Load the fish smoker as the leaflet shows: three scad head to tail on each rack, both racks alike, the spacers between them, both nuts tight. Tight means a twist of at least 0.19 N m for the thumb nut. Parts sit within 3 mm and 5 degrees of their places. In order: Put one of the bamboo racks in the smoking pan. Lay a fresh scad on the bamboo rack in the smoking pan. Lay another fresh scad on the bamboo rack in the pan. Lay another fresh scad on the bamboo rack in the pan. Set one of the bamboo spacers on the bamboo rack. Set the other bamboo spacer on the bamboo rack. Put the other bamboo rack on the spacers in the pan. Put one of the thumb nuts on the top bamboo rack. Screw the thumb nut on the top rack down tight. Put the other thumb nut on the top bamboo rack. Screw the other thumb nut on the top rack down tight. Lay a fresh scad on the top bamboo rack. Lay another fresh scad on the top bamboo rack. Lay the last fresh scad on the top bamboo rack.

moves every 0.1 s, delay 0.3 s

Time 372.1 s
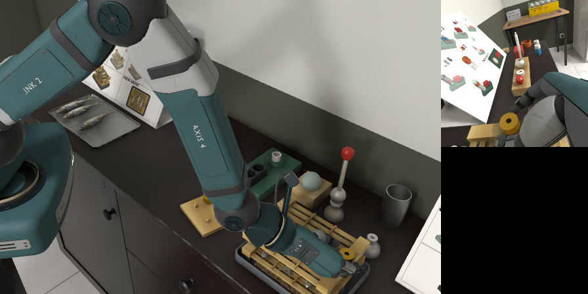C537 R557658382561562549554513417023t515521624i515574626m506543572e470545384

R503497501488487515500
R503498501488485514500
R504498501487483513500
R504498501487481512500
R504498502487479511500
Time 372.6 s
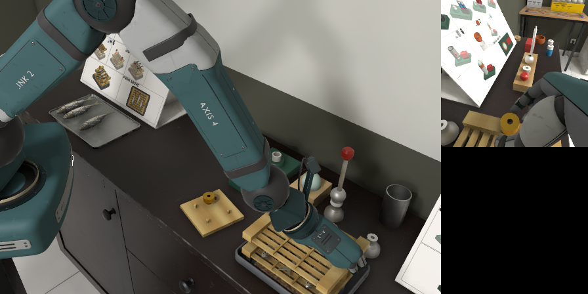C537 R558658382530585544568513428023t515520624i515573626m506543574e467541384

R503498502487478510500
R503499502486477508500
R502499502486476506500
R501499503486475505500
R501499504487475504500
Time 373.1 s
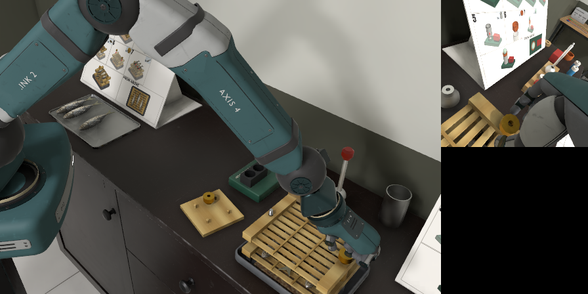C537 R558657382498597525590513457023t515520624i515573626m506543574e469543385

R501500504487475502500
R501501504486475501500
R500501504486474500500
R499500504486475499500
R498500503486476497500
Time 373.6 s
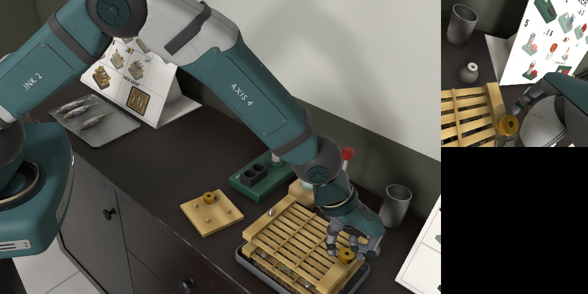C537 R558657382487599494599513501023t515520624i515573626m506543574e470544387

R498500503486477496500
R498500503486478495500
R497501503486479494500
R497501502486480492500
R497502502486482491500
